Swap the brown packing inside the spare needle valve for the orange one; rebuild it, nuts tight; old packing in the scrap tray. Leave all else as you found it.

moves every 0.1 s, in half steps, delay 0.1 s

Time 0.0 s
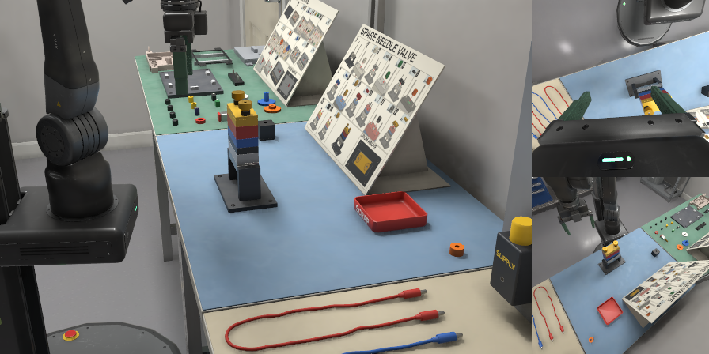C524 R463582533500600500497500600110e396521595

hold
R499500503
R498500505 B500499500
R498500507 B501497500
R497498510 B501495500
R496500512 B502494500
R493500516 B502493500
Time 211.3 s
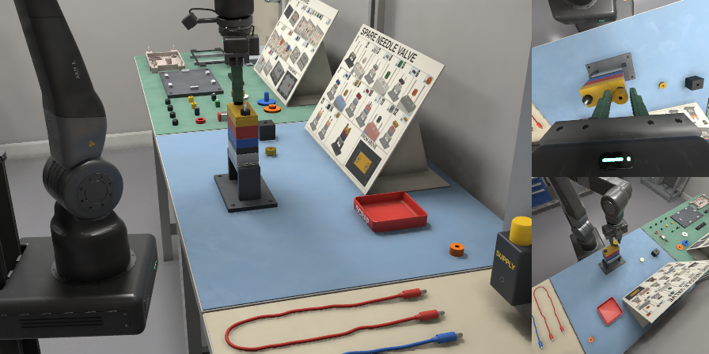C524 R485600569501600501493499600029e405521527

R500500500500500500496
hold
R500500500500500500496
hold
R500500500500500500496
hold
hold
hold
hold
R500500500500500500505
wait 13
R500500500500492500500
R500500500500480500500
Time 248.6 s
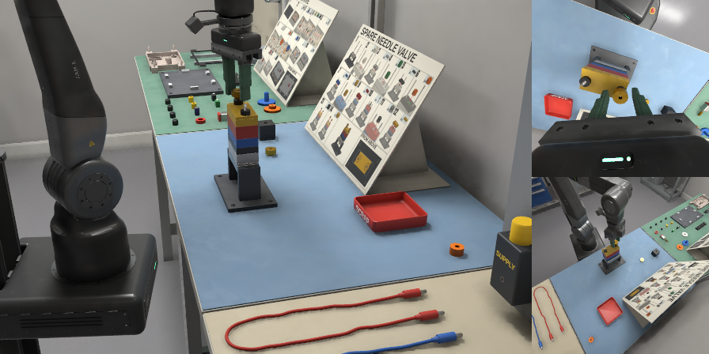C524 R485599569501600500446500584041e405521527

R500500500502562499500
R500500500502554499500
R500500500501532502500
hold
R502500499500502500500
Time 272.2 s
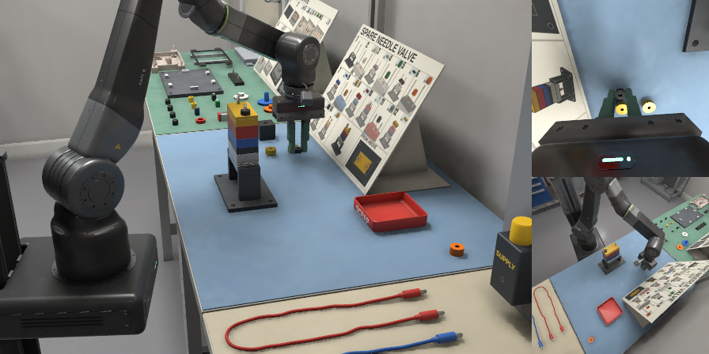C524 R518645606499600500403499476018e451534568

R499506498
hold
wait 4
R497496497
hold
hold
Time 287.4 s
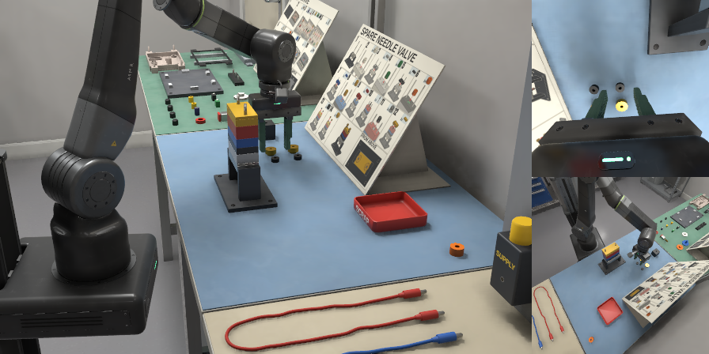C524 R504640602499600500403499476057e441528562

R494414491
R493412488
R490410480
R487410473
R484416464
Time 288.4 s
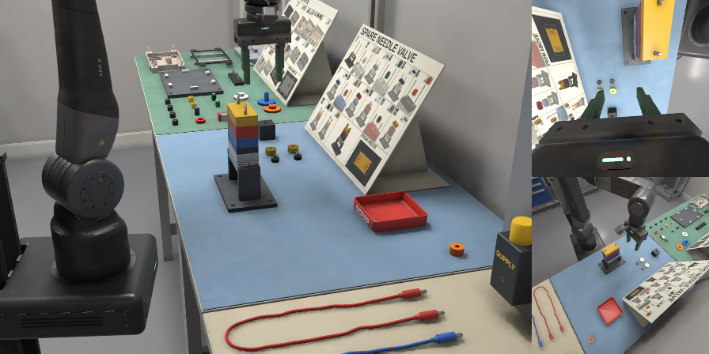C524 R497595586500600500403500476058e421521541

R475462426
R469482422
R467508421
R469530426
R480552450
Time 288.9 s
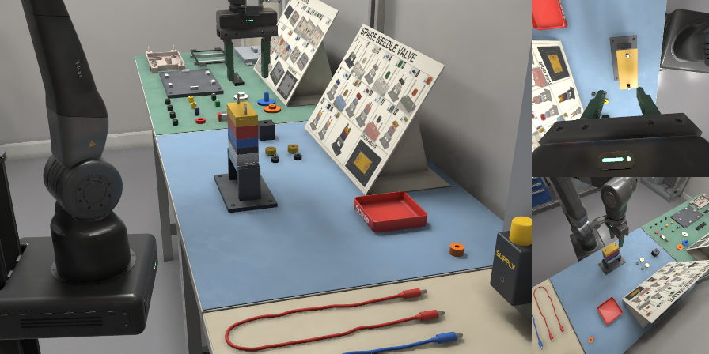C524 R490591566500600500403500476058e407521530

R491566478
R498564494
R499552498
R499534498
R499520498
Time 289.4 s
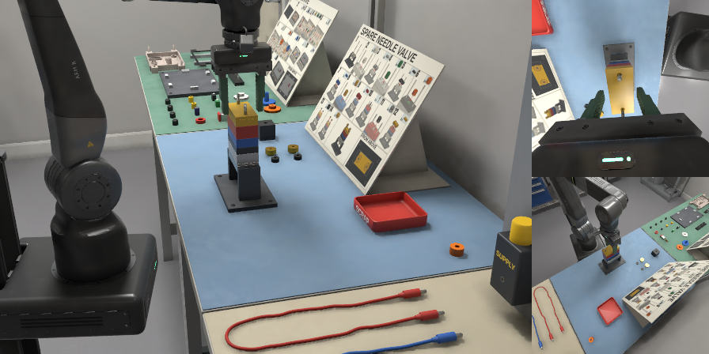C524 R488606561499600500403499476058e405521529

R499508498
hold
hold
R500500500
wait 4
R500500500
R501502502
hold
R500500500
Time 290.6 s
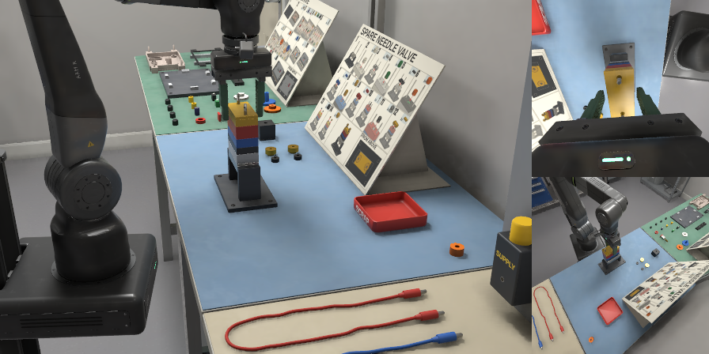C524 R488608561499600500403499476058e406521529

hold
hold
R499500498
R499500496500500500494
hold
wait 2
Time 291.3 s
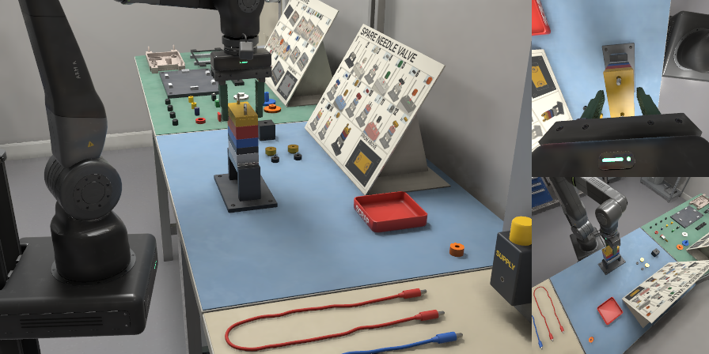C524 R488608561499600500403499476058e406521529

hold
R502498499500500500494
hold
R500500500500502500494
hold
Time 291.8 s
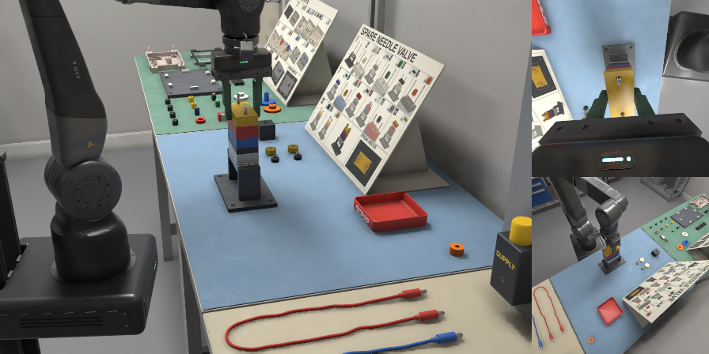C524 R488607561499600500403499476046e406521529

hold
hold
R500500500502500499494
hold
hold
R502498499500500500500
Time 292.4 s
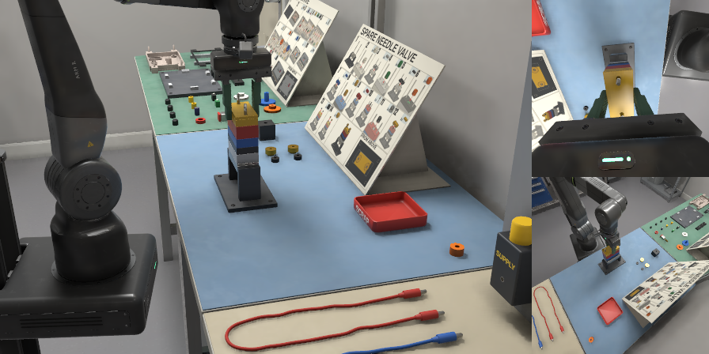C524 R488607561500600500403500477044e406521529

R502492499
R502488499
R502486499
R502486499
R501486497
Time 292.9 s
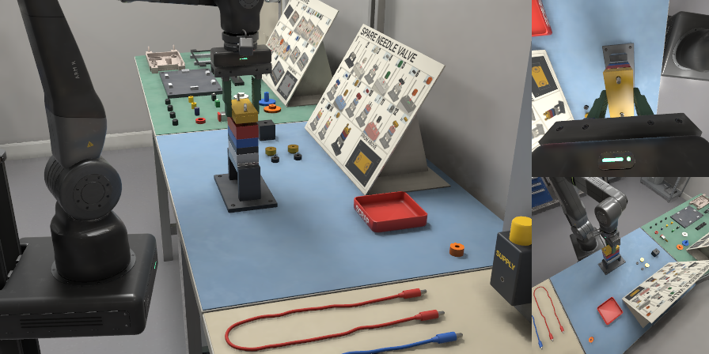C524 R488606561499600500403499476044e405521529

R501486497
R501486497
R501486497
R501486497
R501486497
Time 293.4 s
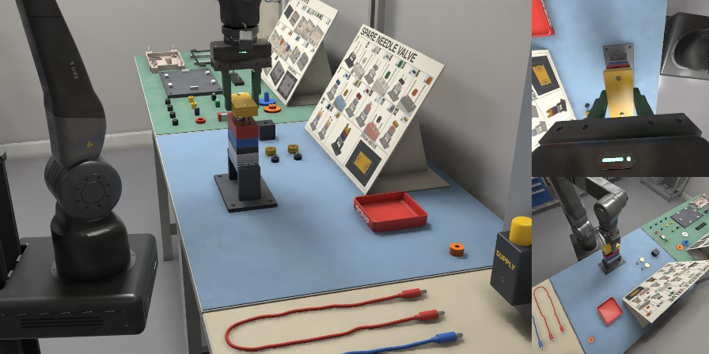C524 R488602561499600500403499476044e404521529

R501486497
R499486498
R499486498
R499486498
R499488498
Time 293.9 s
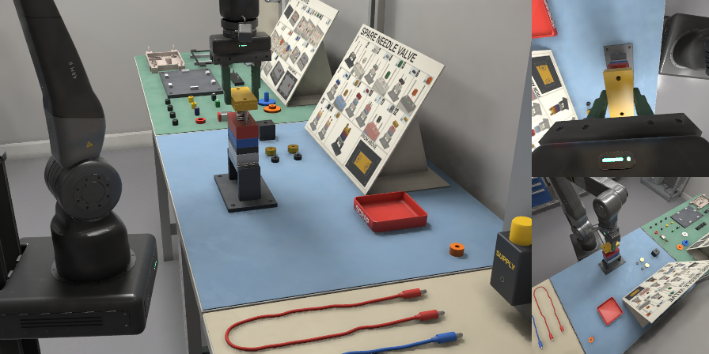C524 R487599561500600500403500477044e404521528

R501486497
R502486499
R502486499
R500486500
R500490500
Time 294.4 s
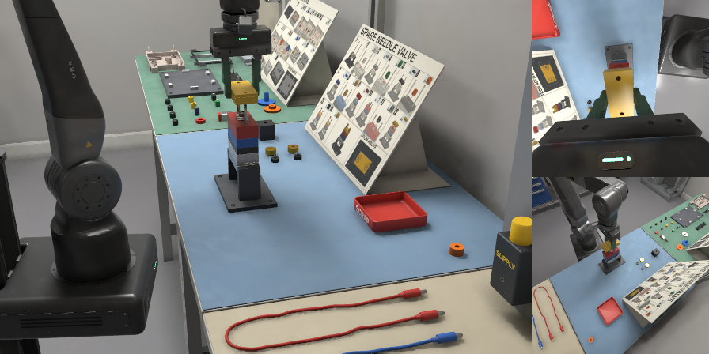C524 R488596561500600500403500477044e403521528

hold
R500498500
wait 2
R499490498
R498482501
R492476507
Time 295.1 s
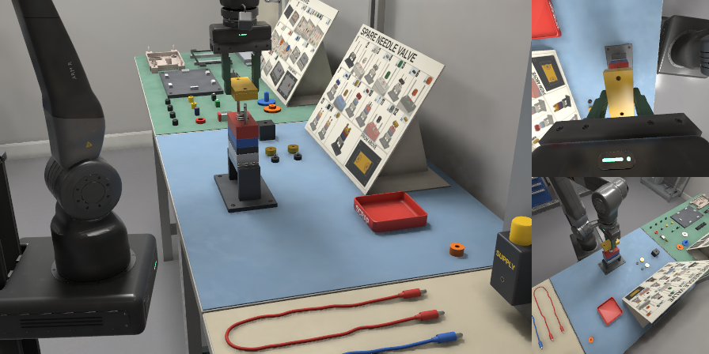C524 R488594561500600500403500477044e403521528

R484474515
R471484531
R458496547
R445500558
R442500566
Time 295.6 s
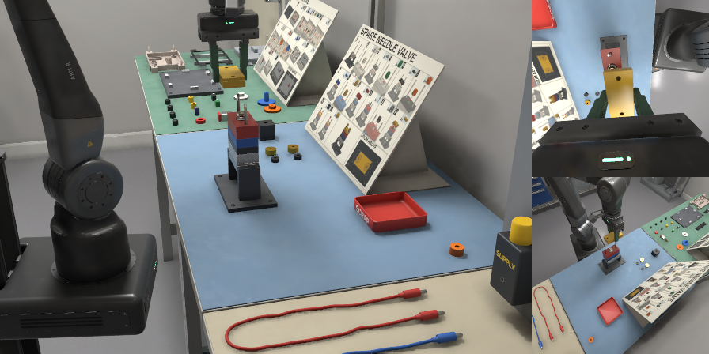C524 R480590569500600500403500477044e401522524

R438506567
R438514567
R441526564
R445540558
R453556551
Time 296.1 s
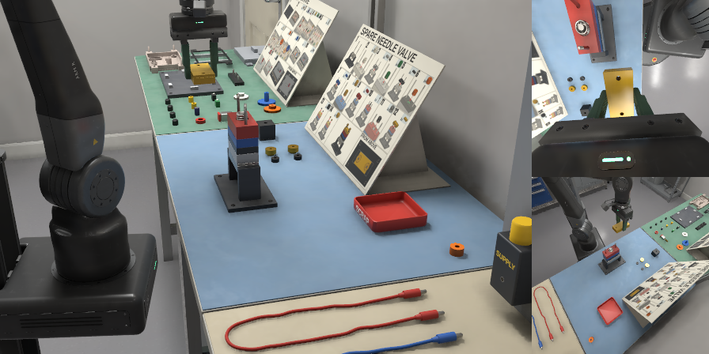C524 R464595587500600500403500477044e403522519

R459566544
R469574536
R475582529
R478586526
R478588521
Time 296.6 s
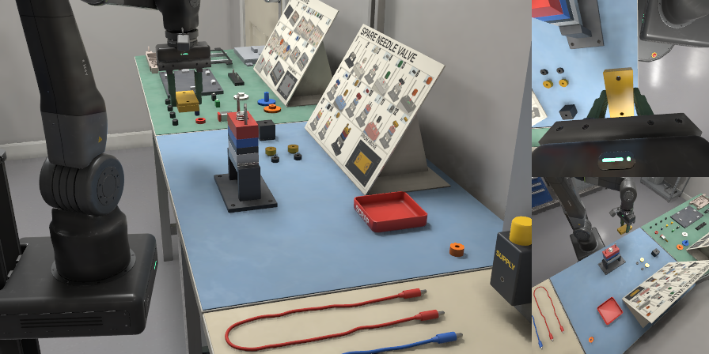C524 R455614597500600500403500477044e409521524

R482588515
R487588510
R493580503
R499570496
R501554497
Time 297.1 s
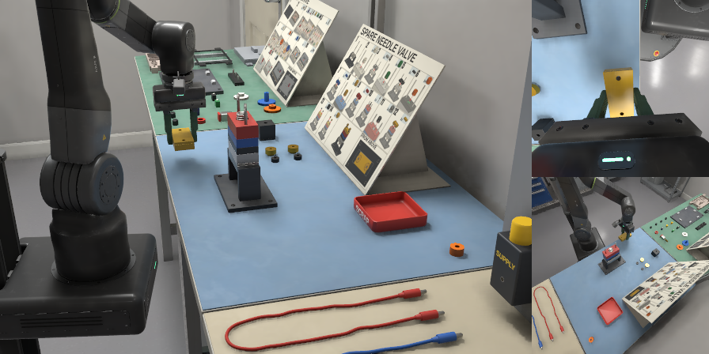C524 R451637601500600500403500477044e414521538

R502540499
R500526500
R499514498
R501506497
hold
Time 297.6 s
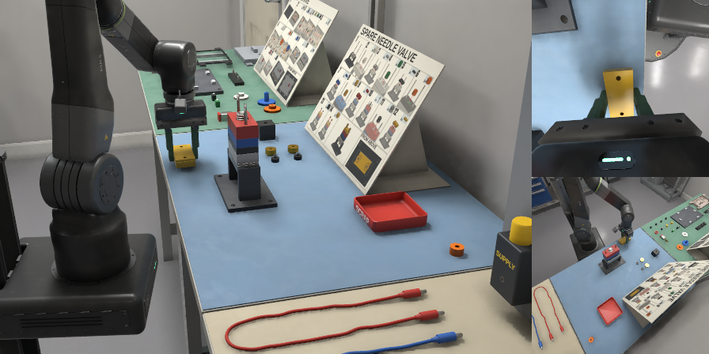C524 R452646601500600500403500477044e417521546

R500498500
hold
hold
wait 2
R501502497
R499504498
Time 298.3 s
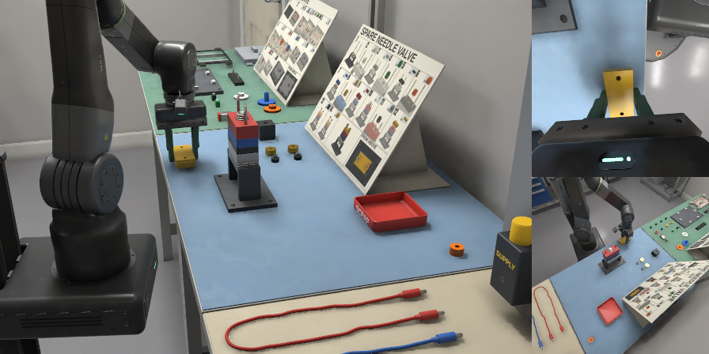C524 R452646601500600500403500477044e417521547

R499506498
R499506498
R499504498
R500504500
R500504500
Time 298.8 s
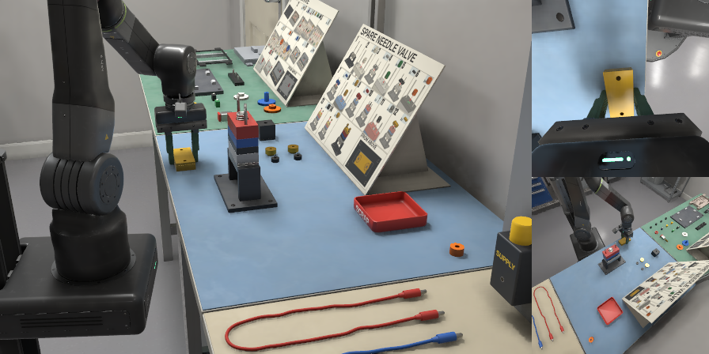C524 R451648601500600500403500477044e417522548

R499498498
R501498497
hold
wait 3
R500500500500500500514
hold
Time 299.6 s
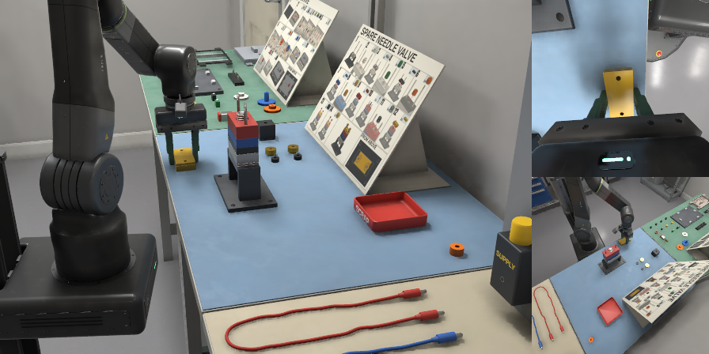C524 R452648601500600500403500477044e417522548

hold
hold
hold
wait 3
R499490498
R499478498500500500494
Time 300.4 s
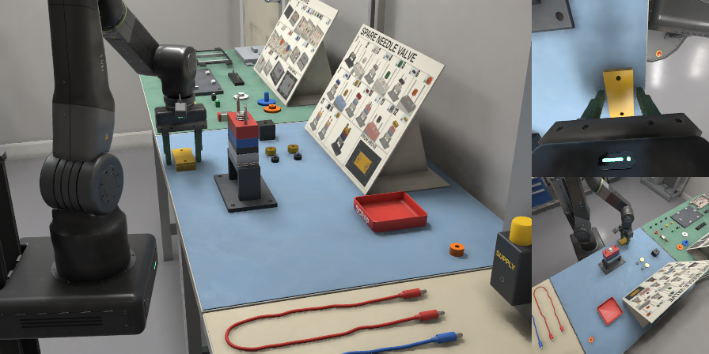C524 R451648601500600500403500477058e417522549

R501462497
R502446499
R504430499500500500494
R505420496
R509412490500500500494
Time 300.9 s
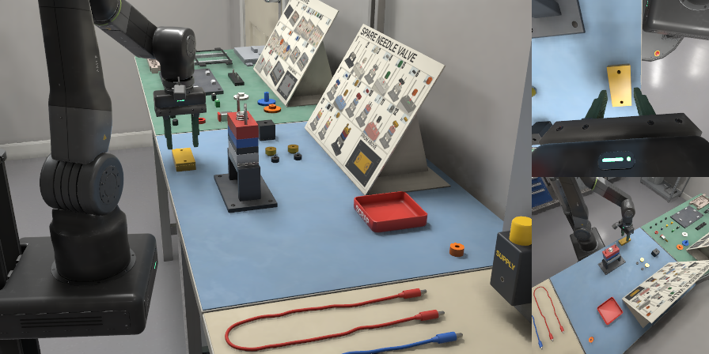C524 R452636601500600500403500477048e414521539

R515410483
R524410473500500500494
R532412466
R538418459
R542426453
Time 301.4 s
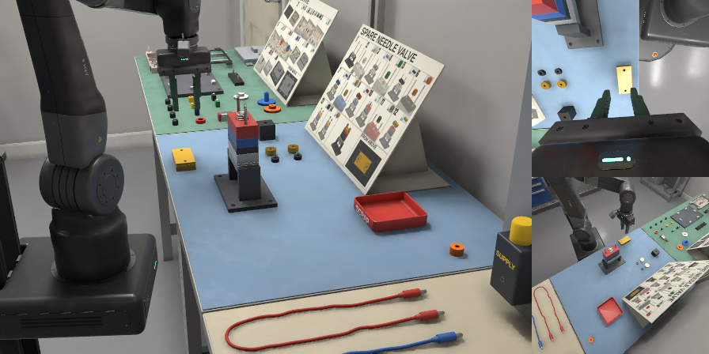C524 R457612595500600501403500477036e408521524

R542430449
R543434446
R546440443497500499503
R550448442
R558464439
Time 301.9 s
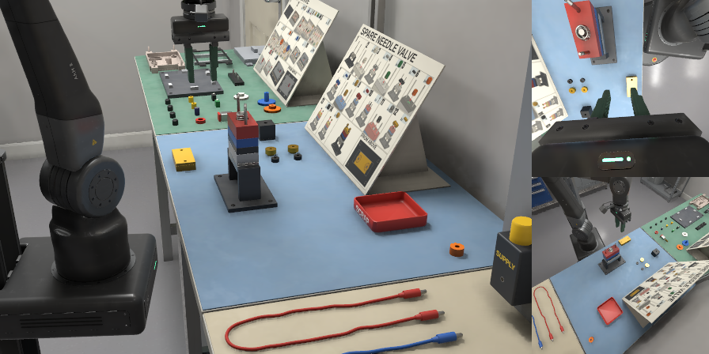C524 R468593582500600500403500477036e401522519

R563482437500500500500
R564502434500500500495
R561518437
R546544454
R528564472
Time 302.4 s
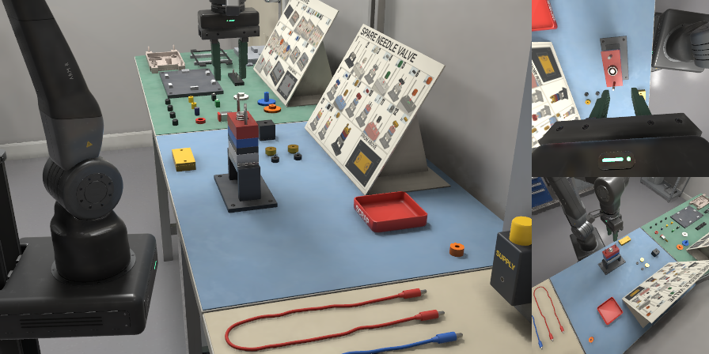C524 R484590564499600501403500476034e401521525

R512564487
R503552497
R501536502
R501520502
R500510500
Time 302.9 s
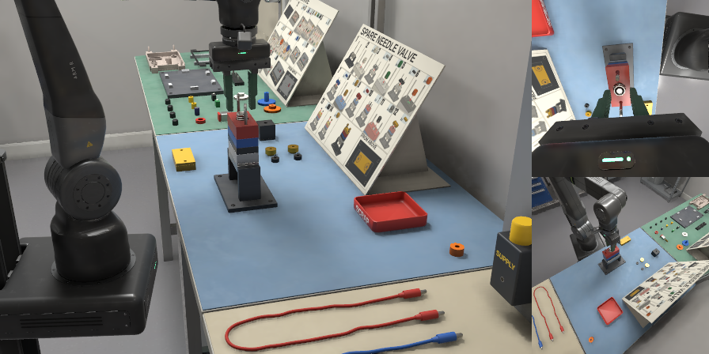C524 R487604561500600500403500476034e404521528

hold
hold
R502498499
hold
hold
hold
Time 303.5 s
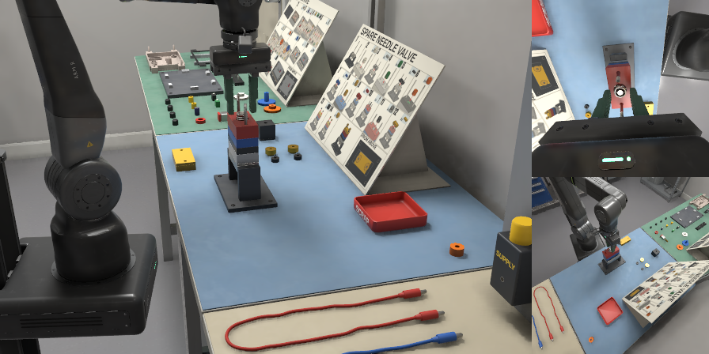C524 R487605561500600500403500476034e405521529

R500502500
R502504499
R502506499
R502508499
R502508499
R500506500
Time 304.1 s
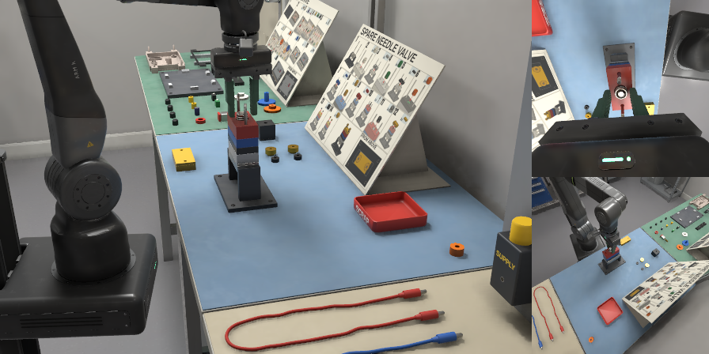C524 R488606561500600500403500476034e405521529

R500506500
hold
R499500498
hold
hold
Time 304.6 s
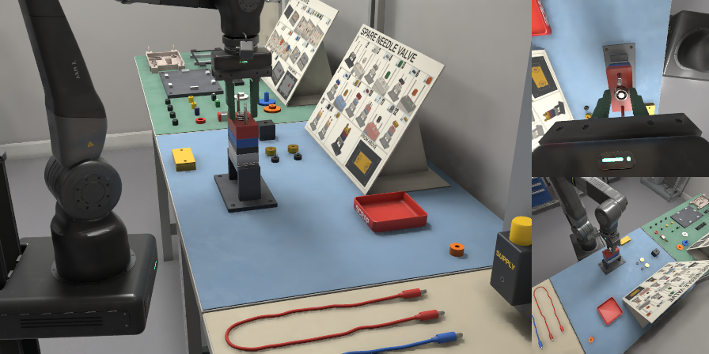C524 R488607561500600500403500476034e406521529

R500500500500500500497
hold
hold
hold
R500500500500500500497
hold
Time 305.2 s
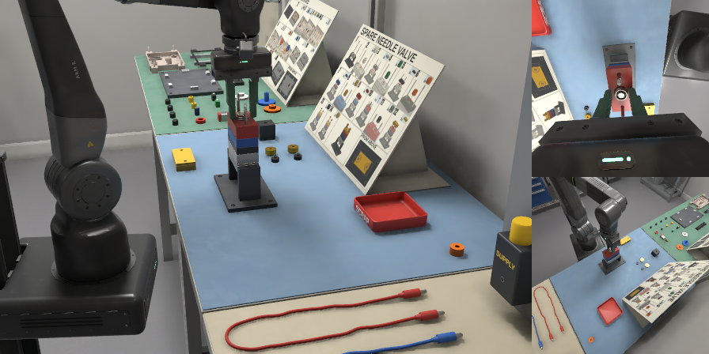C524 R488607561500600500403500476028e406521529

R500500500500500500497
hold
R500500500500500500497
hold
R499500498500500500497
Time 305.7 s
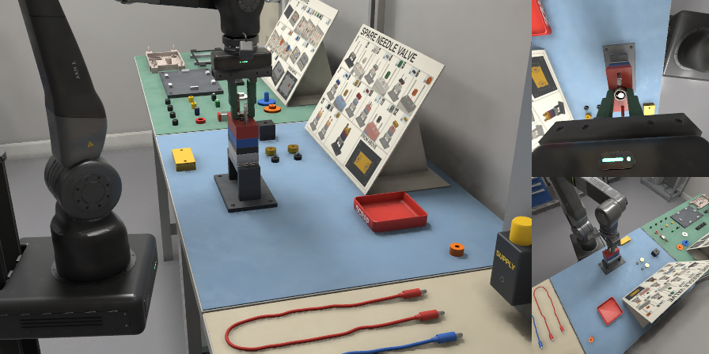C524 R488607561500600500403500476022e406521529

hold
hold
R500500500
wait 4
R500496500
R500492500
R500490500
R499488498
R499488498
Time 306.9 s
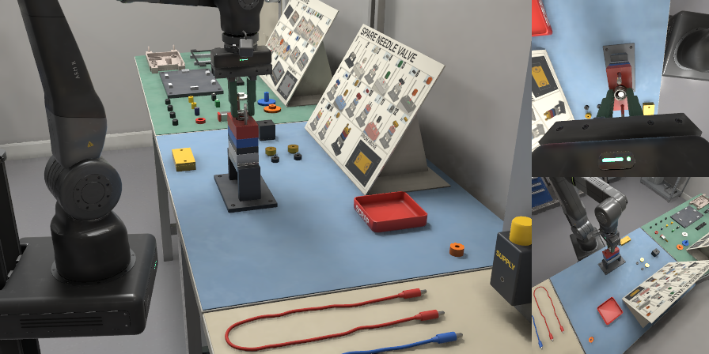C524 R488606561500600500403500476022e405521529

R502490499
R502490499
R502490499
R499490498
R500490500
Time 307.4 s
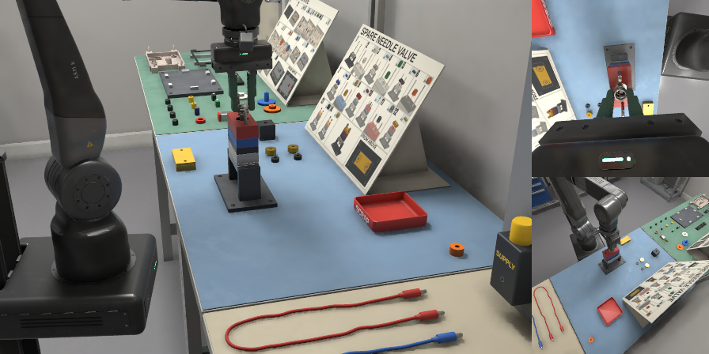C524 R488603561500600500403500476022e405521529

R500488500
R500488500
R500490500
hold
hold
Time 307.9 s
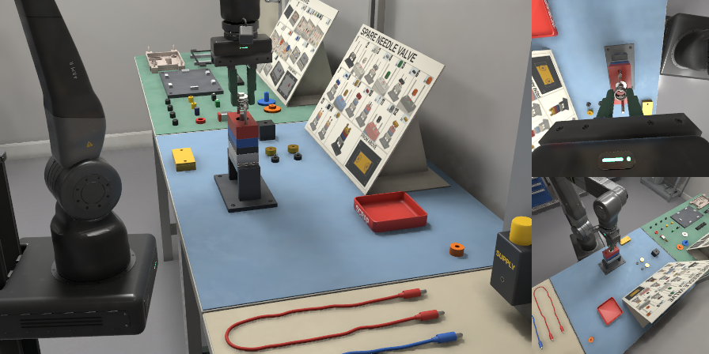C524 R488600561500600500403500476022e404521528

hold
R500494500
R500484500
R501470502
R505462507
R520470522
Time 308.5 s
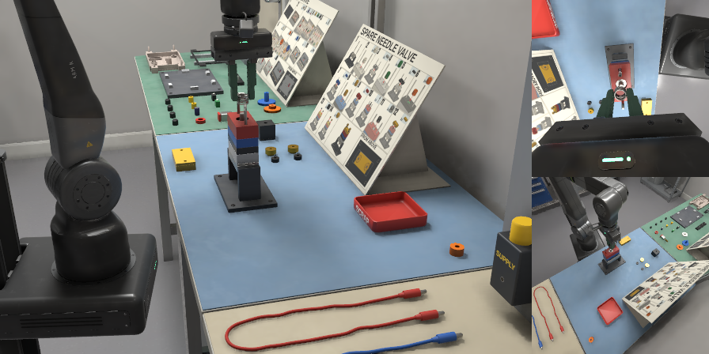C524 R488597561500600500403500476022e404521528

R535484540
R551496558
R558506565
R559518569
R557528568
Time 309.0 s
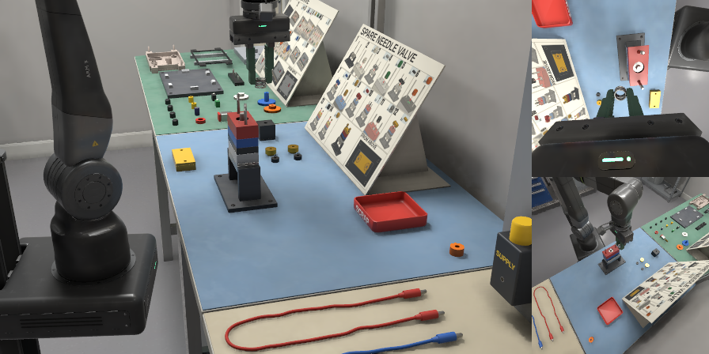C524 R498593573500600500403500476022e415521535

R554542560
R550554551
R543564543
R536572537
R528580532
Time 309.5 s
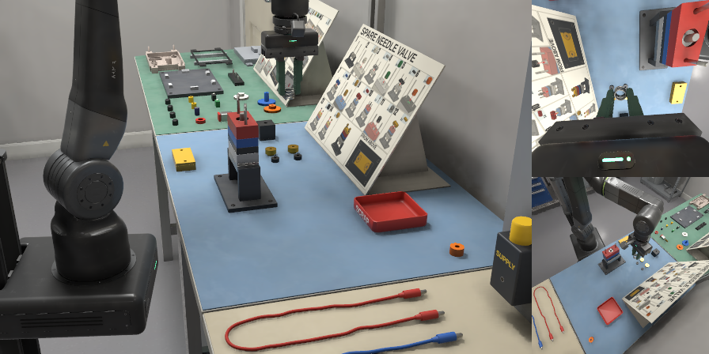C524 R513606588499600500403499476022e433524549

R523586525
R518586519
R514584514
R507576508
R501568502
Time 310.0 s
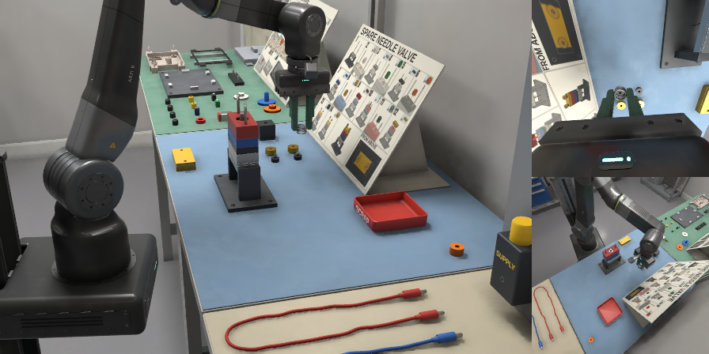C524 R519629595499600500403499476022e445529559

R498552501
R497540499
R499526498
R499516496
hold
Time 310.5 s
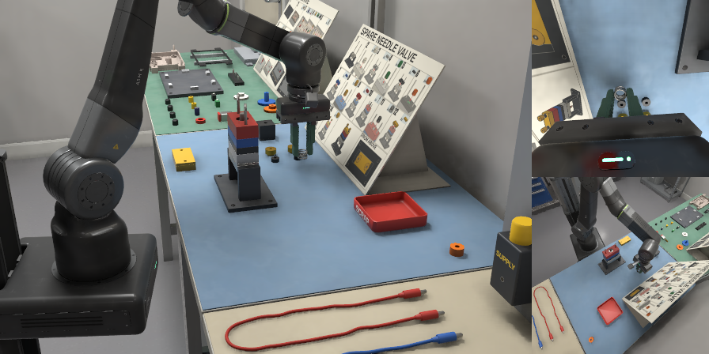C524 R520643596500600500403500476022e451532563

hold
R497498499
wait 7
R499500498
R499502498
R499504498
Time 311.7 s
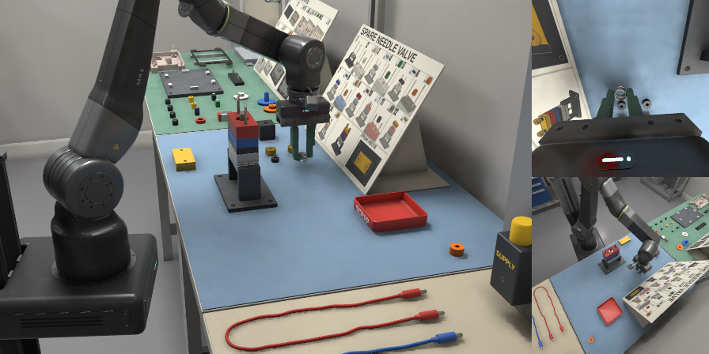C524 R520644596500600500403500476022e451532563

hold
R499502498
R499504498
R499504498
R497504499
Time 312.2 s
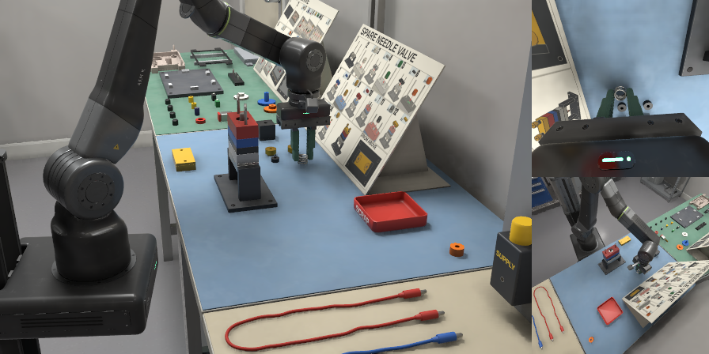C524 R520645596500600500403500476022e452533564

hold
R497502499
R499502498
R499504498
R499504498
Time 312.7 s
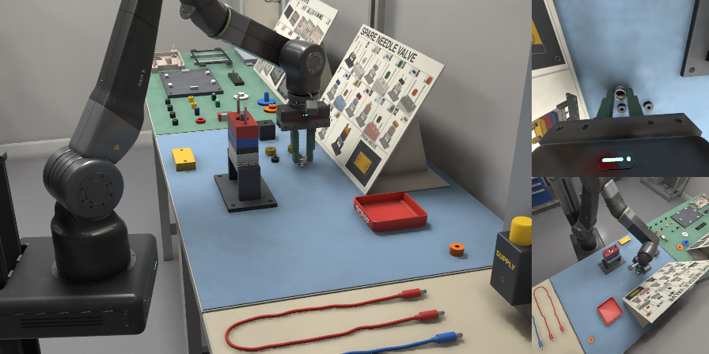C524 R520646596500600500403500476022e452533564

R499504496
R499498498
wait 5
R497498499500500500512
hold
hold
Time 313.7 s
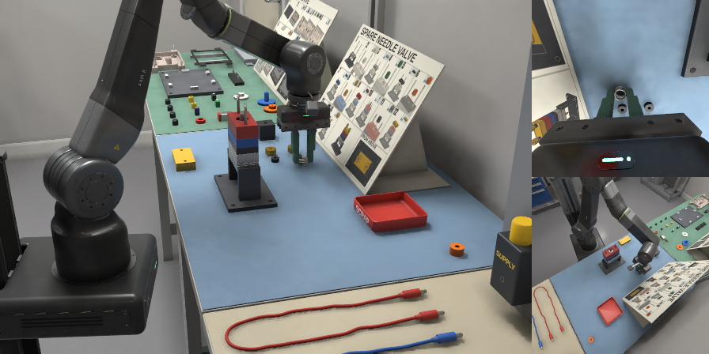C524 R520646596500600500403500476022e452533564

hold
hold
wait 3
R499490496
R499480496500500500497
R497464499
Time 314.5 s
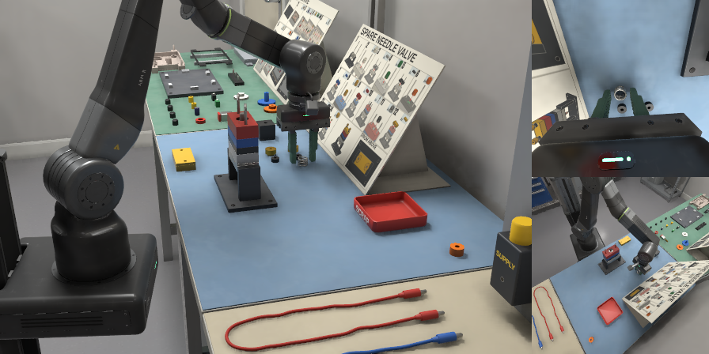C524 R520646596500600500403500476034e452533564

R497450499
R497434497
R496422495
R494414490500500500497
R490414485
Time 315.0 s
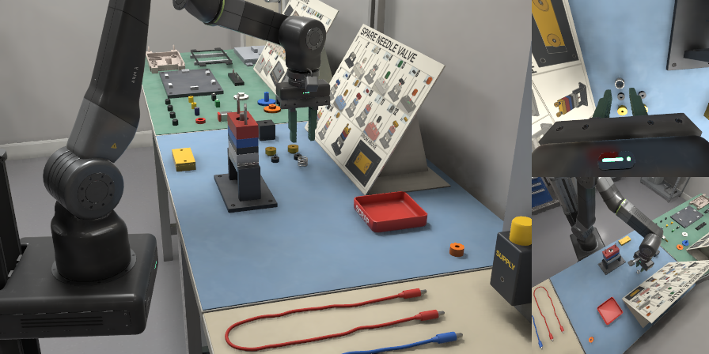C524 R519631595500600500403500476031e446529559

R481416479500500500497
R473420474
R465426465
R460430458
R458432454
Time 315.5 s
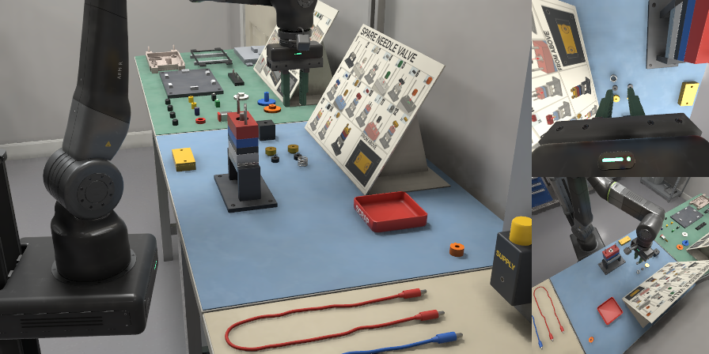C524 R514609590500600500403500476025e434524550

R456434453
R452440450500500500503
R450446444
R446462440
R444480434
